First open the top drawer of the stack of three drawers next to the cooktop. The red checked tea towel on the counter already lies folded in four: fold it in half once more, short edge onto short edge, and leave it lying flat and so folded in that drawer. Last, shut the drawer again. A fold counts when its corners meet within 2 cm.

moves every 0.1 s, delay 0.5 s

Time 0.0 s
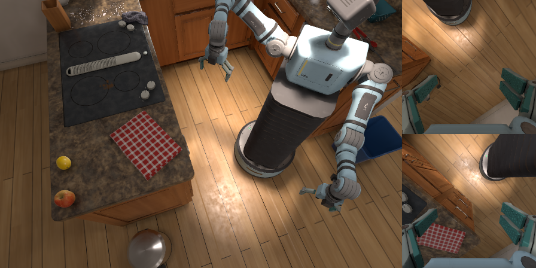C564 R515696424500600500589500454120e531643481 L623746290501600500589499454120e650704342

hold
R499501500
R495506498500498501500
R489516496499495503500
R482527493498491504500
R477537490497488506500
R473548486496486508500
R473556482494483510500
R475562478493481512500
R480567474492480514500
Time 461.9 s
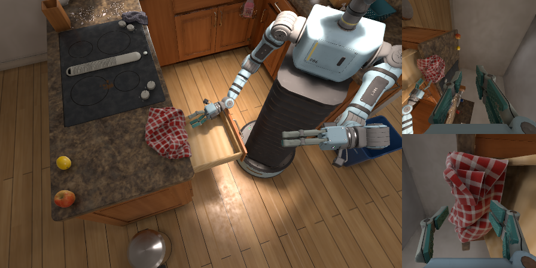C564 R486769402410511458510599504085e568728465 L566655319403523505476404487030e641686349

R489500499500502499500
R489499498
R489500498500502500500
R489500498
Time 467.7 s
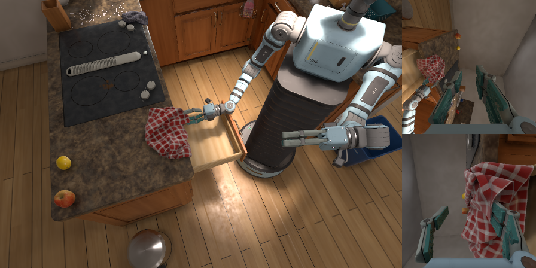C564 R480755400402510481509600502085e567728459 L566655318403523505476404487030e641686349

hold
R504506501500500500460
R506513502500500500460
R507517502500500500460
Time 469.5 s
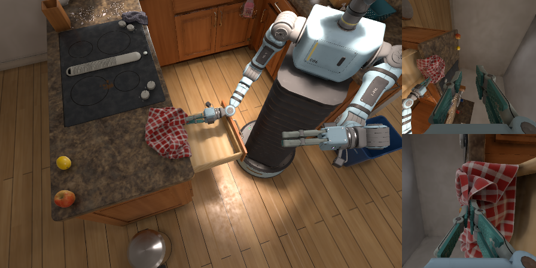C564 R481763400402509481509600502003e568729454 L566655318403523505476404487030e641686349

R493473491487497493500
R494472489487496492500
R496471487486496492500
R497469485485496491500
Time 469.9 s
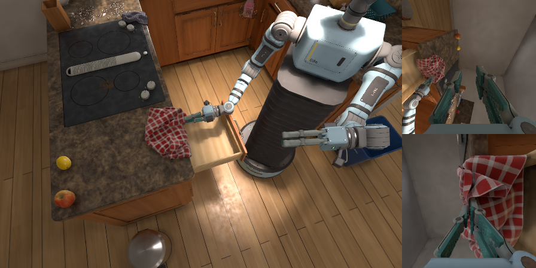C564 R480756398404515478517598492003e566728458 L566655318403523505476404487030e641686349

R497467483485495491500
R498465481484494491500
R498465480483494491500
R498466480483495491500
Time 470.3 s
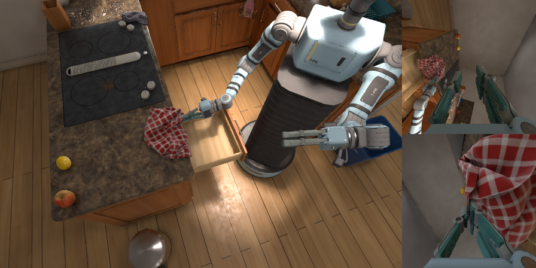C564 R477745395407521470529592475003e559725463 L566655318403523505476404487030e641686349

R498467481484495491500
R498465480484495491500
R498466480484495491500
R499466482484494491500
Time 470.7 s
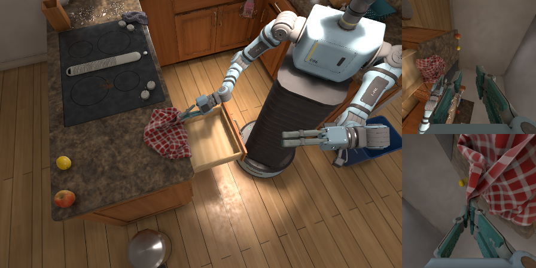C564 R476732387412526459543580458003e551720466 L566655318403523505476404487030e641686349

R500465483484494491500
R500465485485494491500
R500464486486494492500
R501464487490492493500
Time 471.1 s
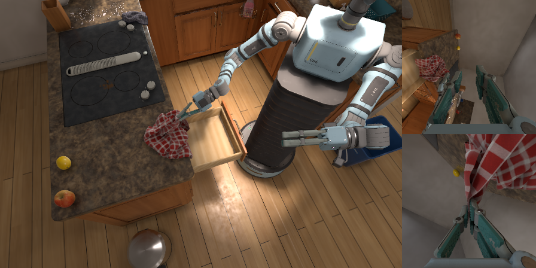C564 R475717379419526447556561444003e542714464 L566655318403523505476404487030e641687349

R502463487492491494500
R503463488494490495500
R504463490494490495500
R505464491494490495500
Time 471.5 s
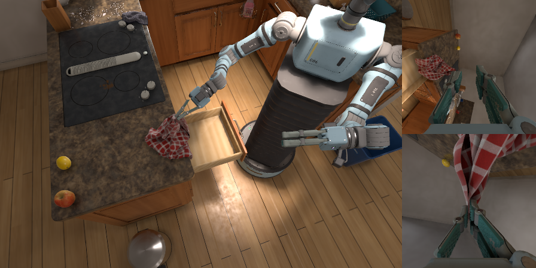C564 R475703371427523436568539438003e534708463 L566655318403523505476404487030e641687349

R505463492494490495500
R505463492494490495500
R505464491494490495500
R505464491494490495500
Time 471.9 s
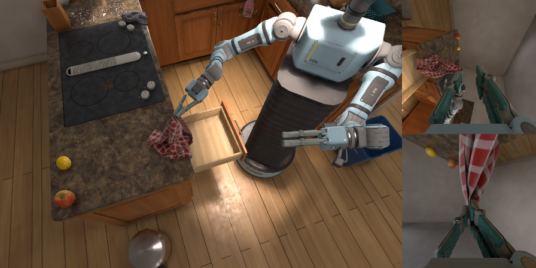C564 R475688366437521425578525442003e527699462 L566655318403523505476404487030e641687349

R506464491494491495500
R505465492494491495500
R504470493495492496500
R503482496496495498500
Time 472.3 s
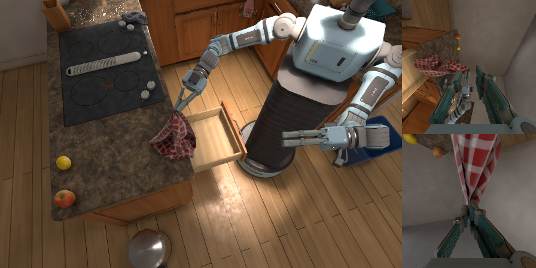C564 R477673362450519415587514452003e521690461 L566655318403523505476404487030e641687349

R502493499
hold
hold
hold
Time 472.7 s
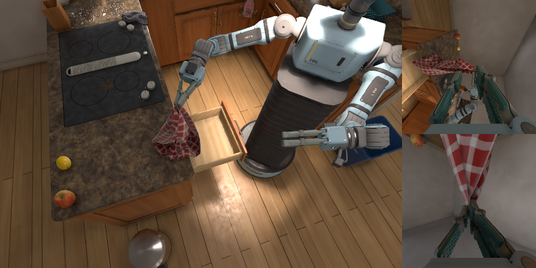C564 R479658358464516408593503464003e519685455 L566655318403523505476404487030e641687350

hold
hold
hold
hold
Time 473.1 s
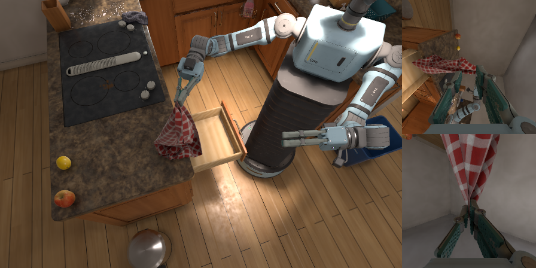C564 R480653357468513406595500468003e518684453 L566655318403523505476404487030e641686349

hold
hold
hold
hold
